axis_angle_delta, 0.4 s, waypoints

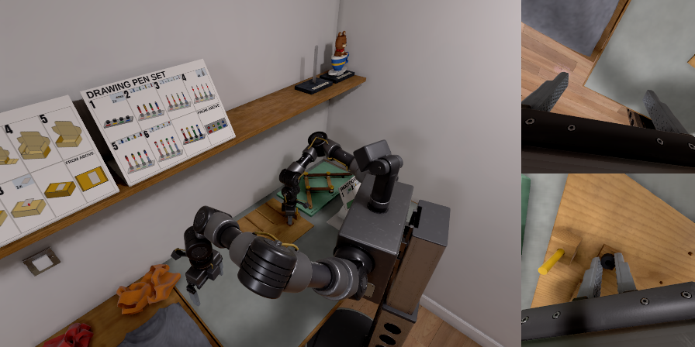R 469 -223 36, -1 0 -100, -39 92 0, 20. L 447 448 360, 0 0 -100, 0 -100 0, 110. Base. Camera 7 826 1201, 42 -69 -59, -87 -49 -4

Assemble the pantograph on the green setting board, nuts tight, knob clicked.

right position: 0.0 0.0 0.7; gripper: 0.1
left position: 0.0 0.0 0.0; rotation: -0.20 -0.98 -0.05 0.1
base: 0.0 0.0 0.0
